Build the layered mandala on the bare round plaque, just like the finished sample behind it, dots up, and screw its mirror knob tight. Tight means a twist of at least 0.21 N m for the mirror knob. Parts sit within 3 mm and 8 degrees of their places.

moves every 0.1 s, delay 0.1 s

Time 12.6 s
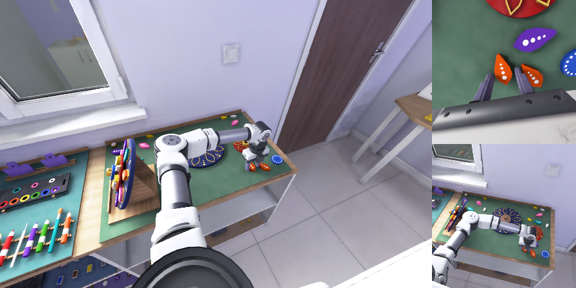C545 R542669377500600500592500540046e466590334

hold
R500500500500500500478
hold
hold
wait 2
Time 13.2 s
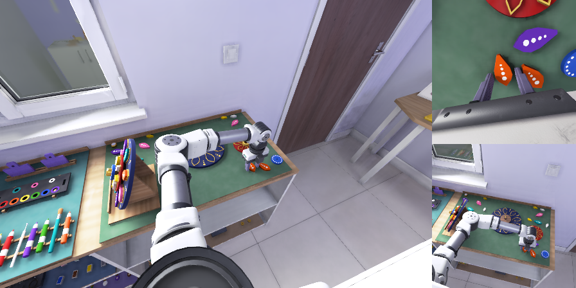C545 R543669377500600500592500540046e466591334

hold
hold
hold
R500488500
R499475500500501500500
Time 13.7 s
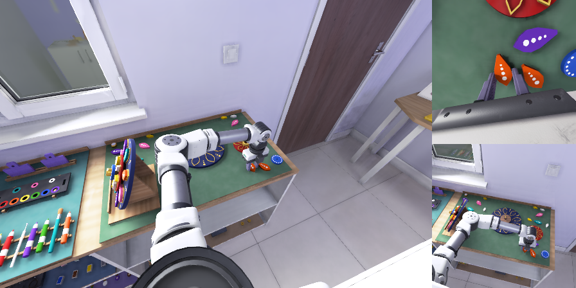C545 R543669377500600500592500540035e466591334

R494458501500504500500
R485451502500507500500
R467455504500511500500
R451468505500513500500
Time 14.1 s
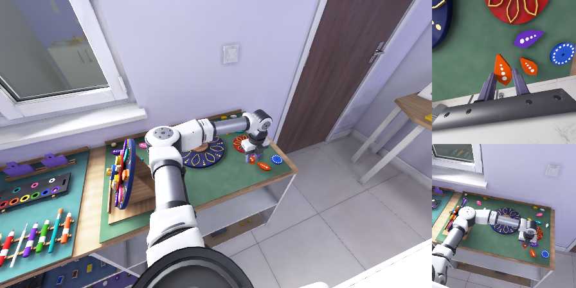C545 R539653378500600500594500534035e462583334

R438484506499515500500
R434495507499516500500
R432500507500516500500
R432500507500516500500
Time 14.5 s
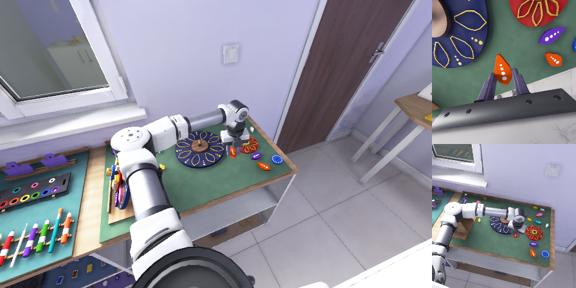C545 R515647381501600500599499514035e446578326

R432500507500516501500
R432501508500515501500
R435501507500513501500
R441502506500510500500
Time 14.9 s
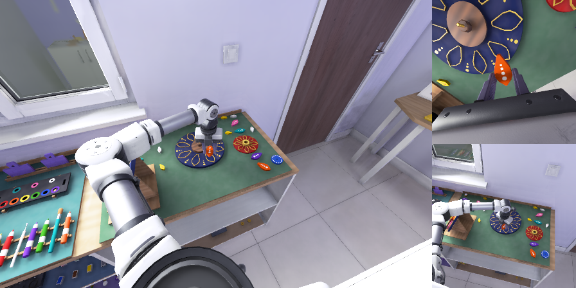C545 R488647384500600500600500492035e432577316

R457506504500506500500
R474511503
R489511502500501501500
R497507501
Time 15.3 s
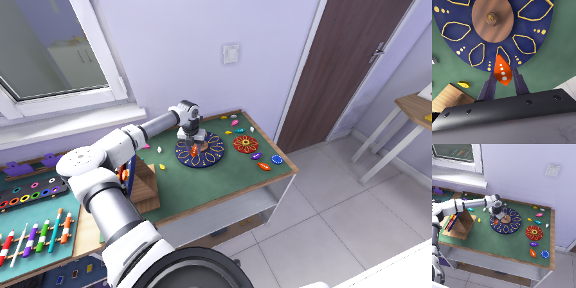C545 R472650386501600499599499485035e426578310

hold
hold
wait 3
R501511500
R502522501
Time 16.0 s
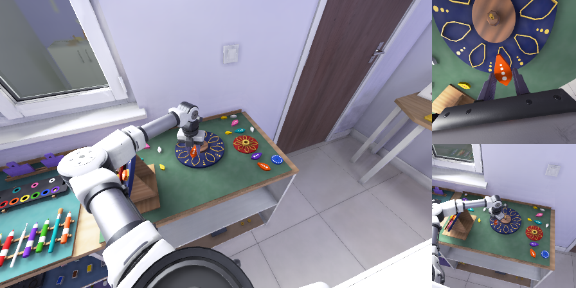C545 R472651386500600499599500485035e426579310

R502529501501501500500
R501526501
R500518500e501513500
R500509500
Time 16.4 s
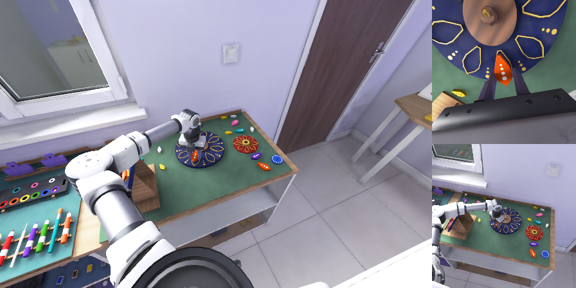C545 R473660386500600500599500484035e426584310

hold
hold
hold
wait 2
R500502500
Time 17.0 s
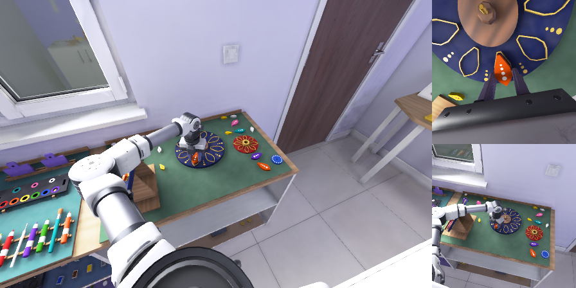C545 R473663386500600500599500484035e427586310

R500505500499501499500
R500506500
R500505501
R500503500
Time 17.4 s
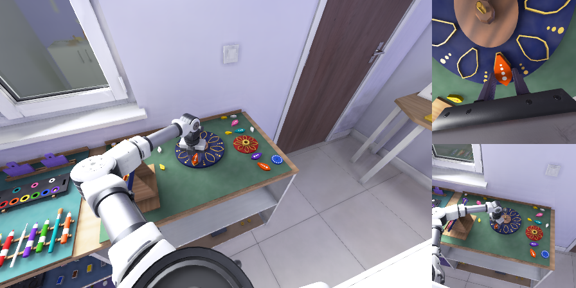C545 R473664386501600499599499483035e427587310

R500503500
hold
hold
hold
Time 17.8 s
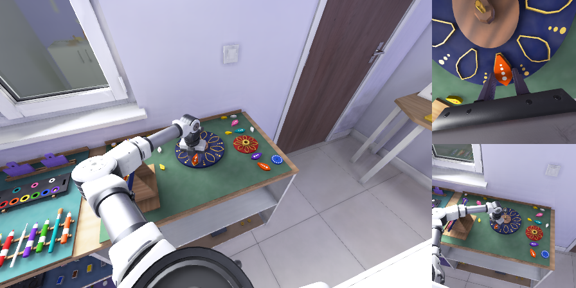C545 R473665386501600499599499483035e427587311

R500500500500500500514
R500500500500500500507
hold
hold
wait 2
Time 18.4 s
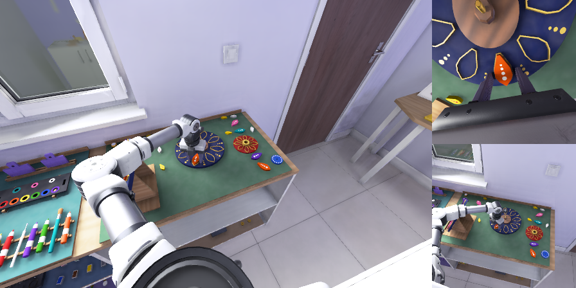C545 R473665386501600499599499483049e427587311

hold
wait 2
R501490500500499500500
R506480501500496500511
R523475503500485500500
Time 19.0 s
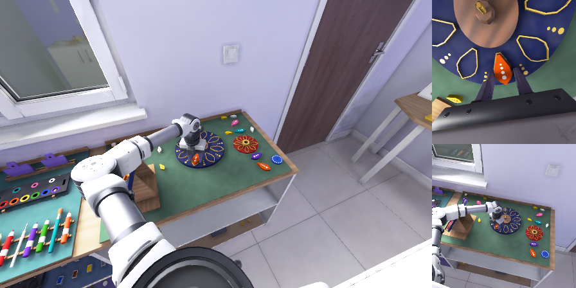C545 R473663386501600499599499484042e427587311

R543480505500471500500
R555488507500460500500
R555495508499454500500
R552499507499451500500
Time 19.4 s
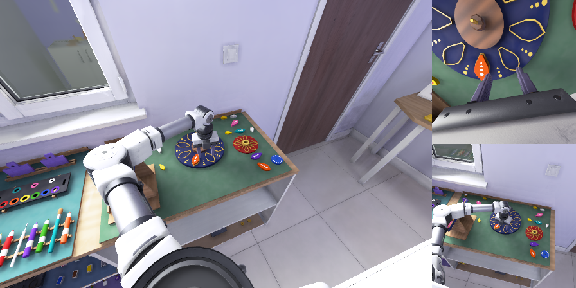C545 R490656388500600500597500525053e433583317

R550500506500450500500
R548500506500450500500e530506519
R547500506500450500500
R546501506500451500500
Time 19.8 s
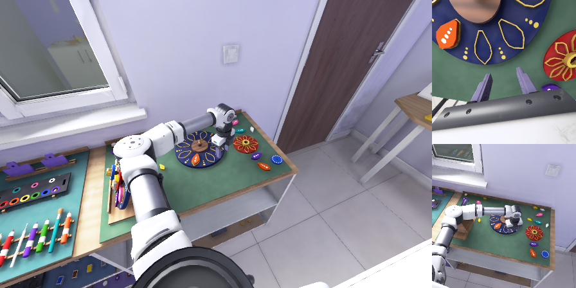C545 R509656391500600500559500581053e445584326

R548500506500451500500
R550500506500451499500
R553500506500451499500
R556501507500455500500
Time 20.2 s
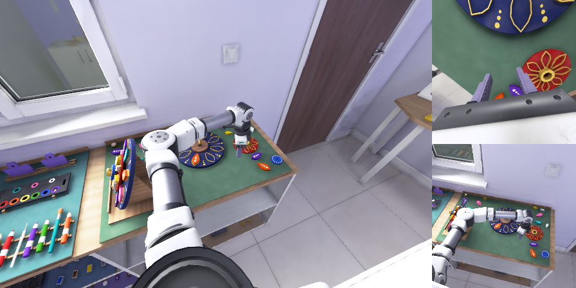C545 R529656393500600499496501600053e460585332

R555501507500461500500
R542506505500474500500
R525510503501487500500
R510510502
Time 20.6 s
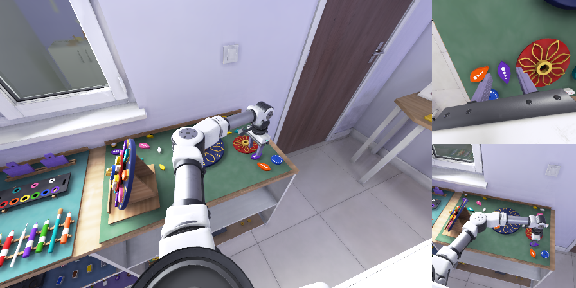C545 R547658395500600499451501587053e478587337

R503507501
R500503500500500499500
hold
hold
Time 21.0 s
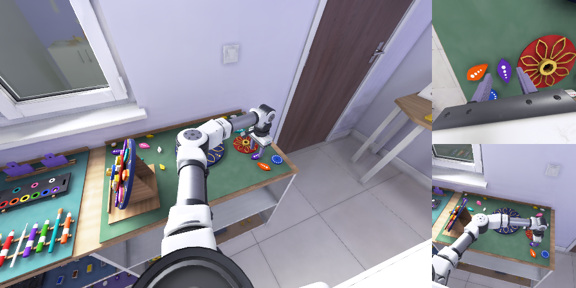C545 R549660395500600500450500586053e481588337

R500500500
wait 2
R501504500500501501491
R501508500
R501513499500501501500
R500514500
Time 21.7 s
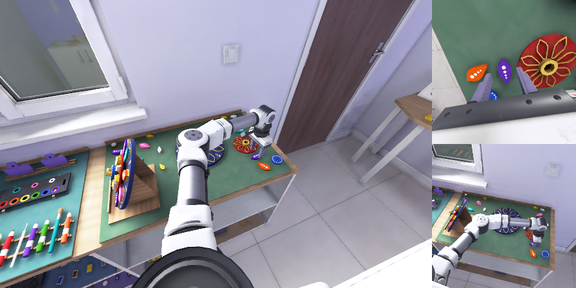C545 R549662395500600500451500587053e482589337

R500515500
R500514500
R500511500
R500507500
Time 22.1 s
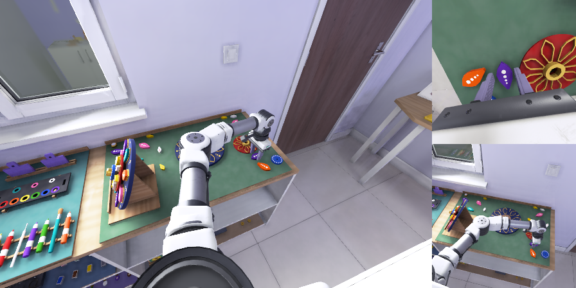C545 R549667395499600500451500587044e483592337

hold
hold
hold
R500500500500500500481
hold
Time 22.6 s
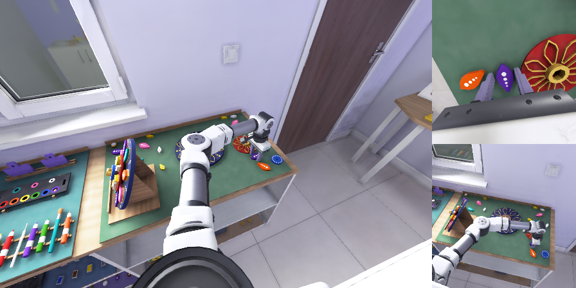C545 R549669395499600500451500587044e483593337

hold
hold
hold
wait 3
R500489500
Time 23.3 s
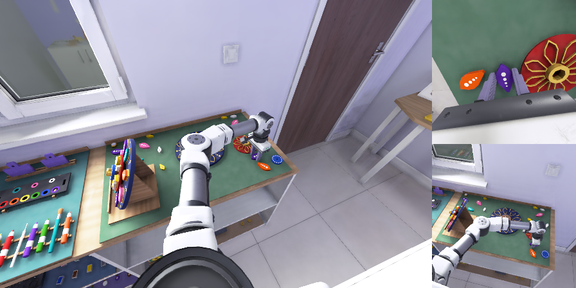C545 R549669395499600500451500587035e483593337

R498475501500501500500
R489458503500504500500
R477453504500506500500
R458462509500509500500
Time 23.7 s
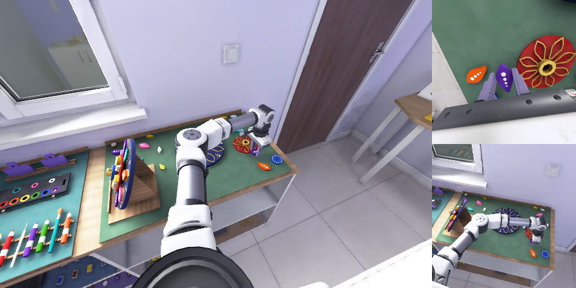C545 R547658396499600500454500589035e480588337

R443479511500511500500
R433492514499512500500e459500489
R432498514500513500500e460502487
R431500514500514500500
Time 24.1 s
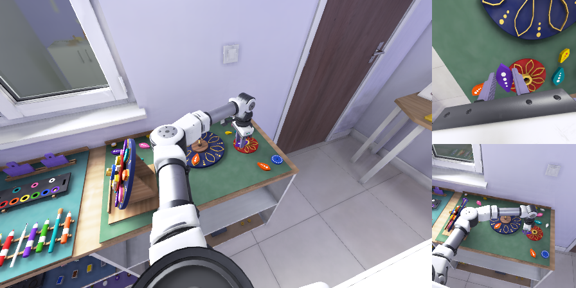C545 R524650400500600500468500595035e466582335

R431500514500515500500
R431499514500515500500
R432500514500515501500
R431500514500514501500
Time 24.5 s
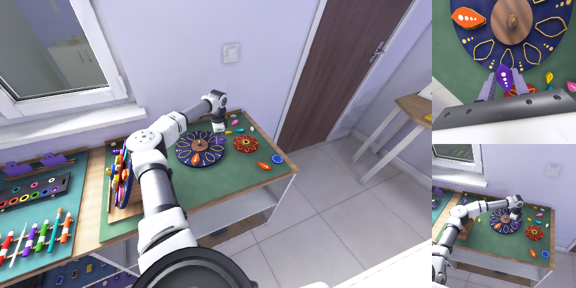C545 R497649406500600500488500599035e452582330

R431500514500514501500
R431500514500513500500
R433502514501512500500
R438512512501510500500
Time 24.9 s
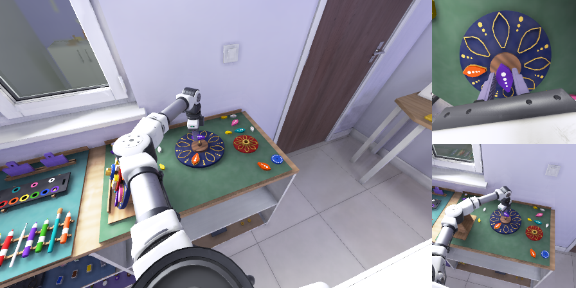C545 R470649412500600499506501600035e446582326

R448523510501508501500
R468529506500505501500
R487528503500503501500
R498519501
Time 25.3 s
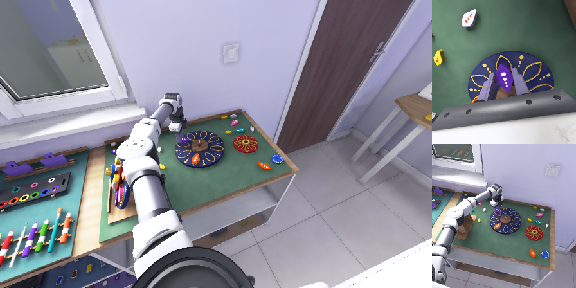C545 R452658416500600500516500599035e447586326

R500510501
hold
hold
hold
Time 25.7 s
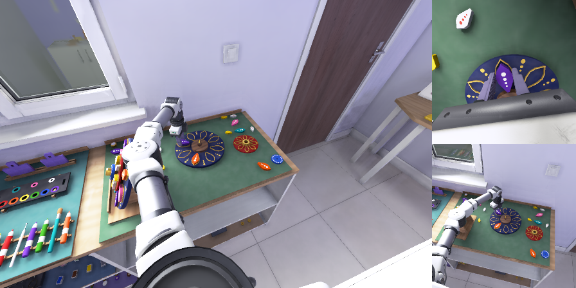C545 R452662416500600500517500599035e448589327

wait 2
R499503499
R498506499
R498507499
R499505500
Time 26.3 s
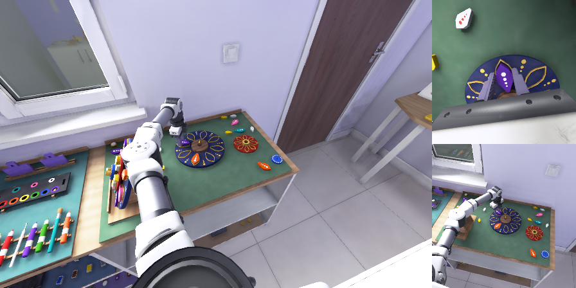C545 R451663416500600500517500599035e448589327

R500504500
R500504500
hold
hold
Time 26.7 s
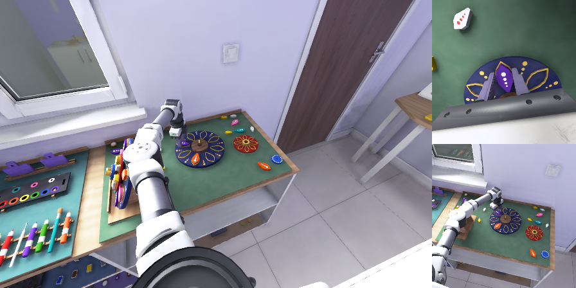C545 R451664416500600500517500599035e449590327

hold
R500500500500500500514
R500500500500500500507
hold
hold
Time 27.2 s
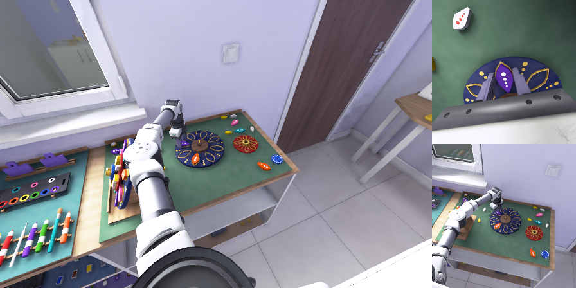C545 R451665416500600500517500599045e449590327

hold
hold
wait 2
R500489500
R500476500500499500511
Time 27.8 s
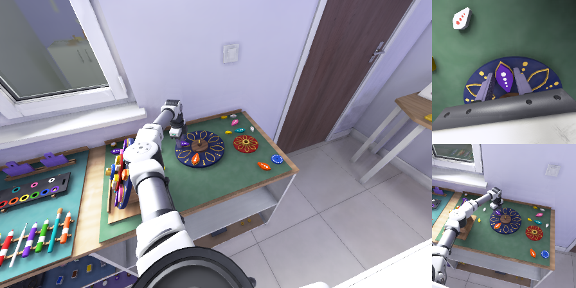C545 R451665416500600500517500599042e449590327

R500457500500497500500
R499445499500494500500
R496437498500492499500
R494435496499490499500
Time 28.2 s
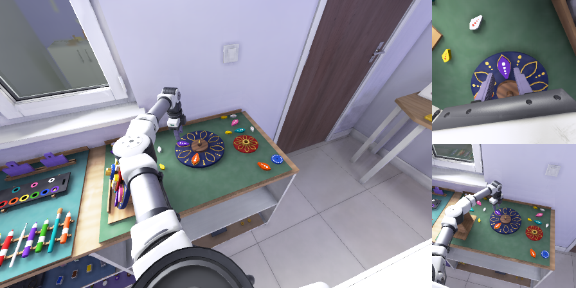C545 R451647416499600500511500599049e446583326

R489434495499488500500
R482438492500487500500
R467451486500486500500
R454468479500486499500
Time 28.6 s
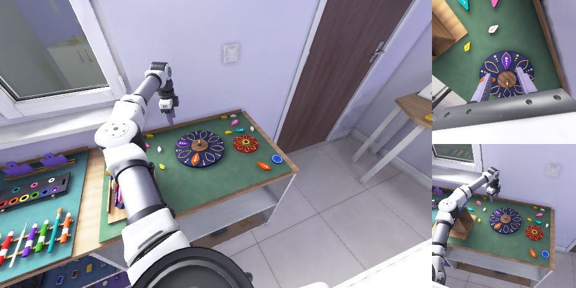C545 R445622413500600500495500600053e443570324

R444485475499486500500
R440495473500487500500
R439499472500487500500
R438500472500488500500
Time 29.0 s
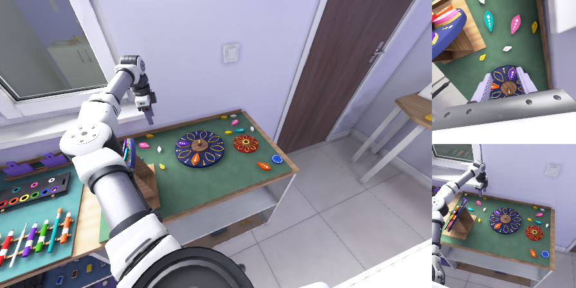C545 R423616403500600500476500597053e432565315

R441501474500490500500
R446503476500492500500
R461507482
R476511489499498500500
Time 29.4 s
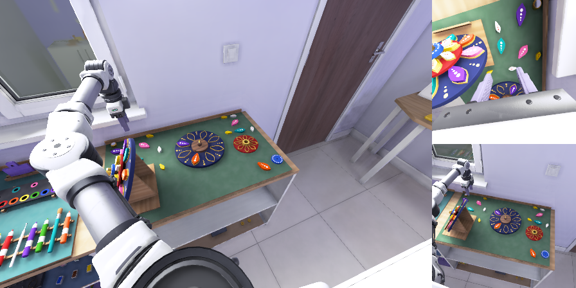C545 R400616393500600500463500593053e424566307

R490511496
R497507499
R500503500
hold
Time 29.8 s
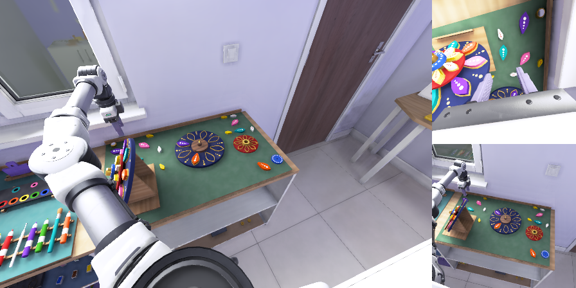C545 R396620392500600499462501593053e423567306

hold
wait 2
R507500504
R514500509
R519500511
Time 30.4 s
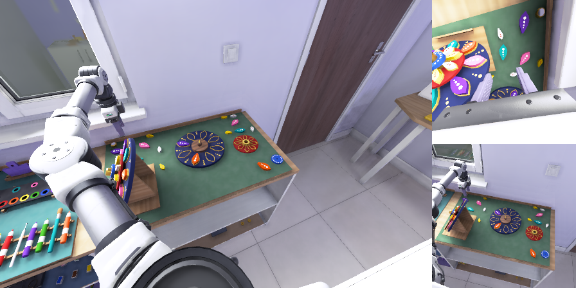C545 R398620393500600499462501593053e423568306

R517500510
R511500506
hold
hold
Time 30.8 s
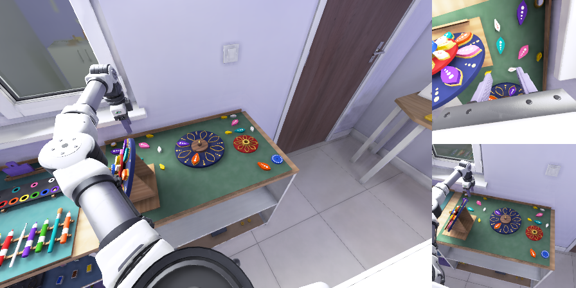C545 R404620396500600499462501593053e425567309

hold
B504502502
B515506508
B530512515
B542517520
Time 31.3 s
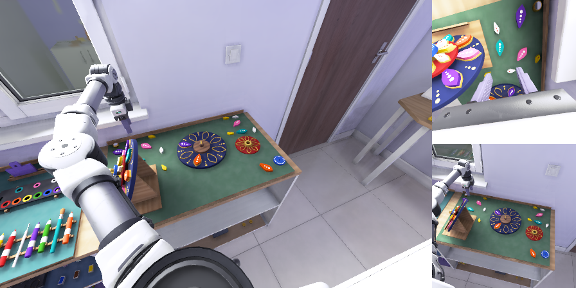C545 R403619396500600500462500593053e426568309

R498503502500500500500 B544518521
B536515517
B520508510
hold
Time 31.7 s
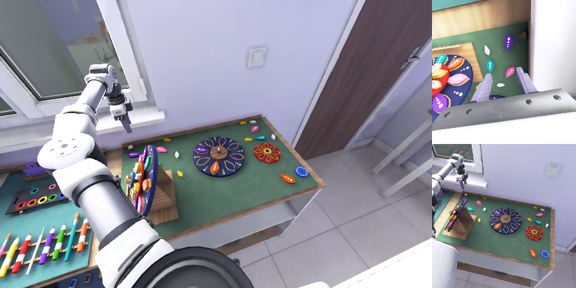C545 R404620396500600499462501593053e427567307

hold
hold
hold
hold
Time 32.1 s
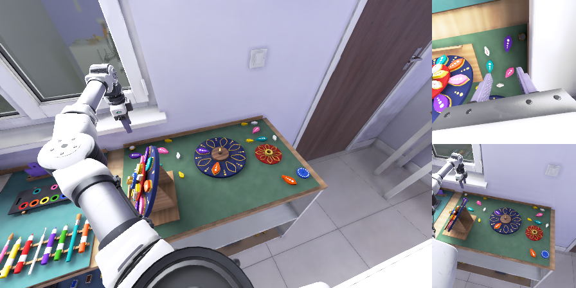C545 R403620396500600500463500593053e425567309

hold
hold
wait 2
Re501494501
Re502488500
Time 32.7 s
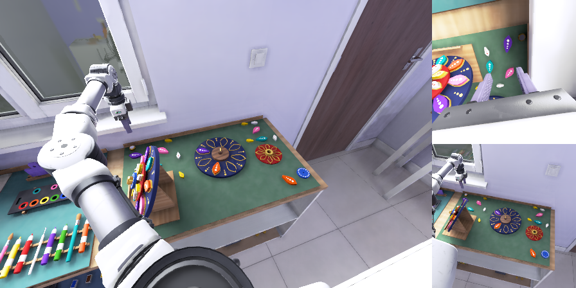C545 R403620396500600500462500593053e425567309

Re503483500
R501499501e504484499
Re506483501
Re507483502
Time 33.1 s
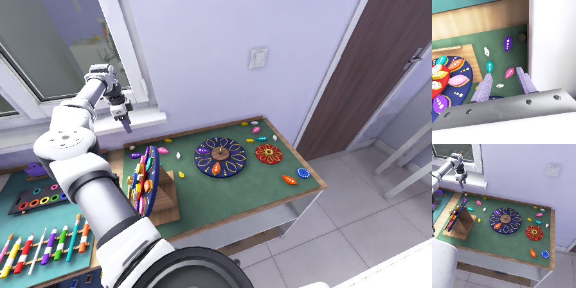C545 R403620396500600500462500593053e426562309

R500499501e509482502
Re509484503
hold
R500499500
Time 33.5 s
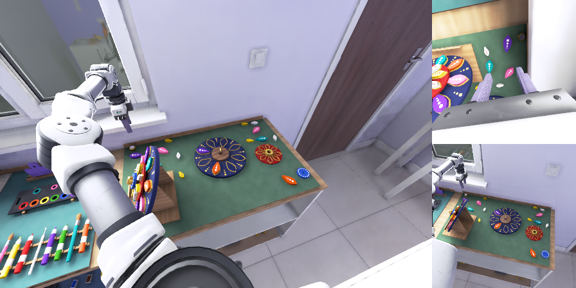C545 R403620396500600499462501593053e430555310

hold
hold
hold
R506510502501504502500
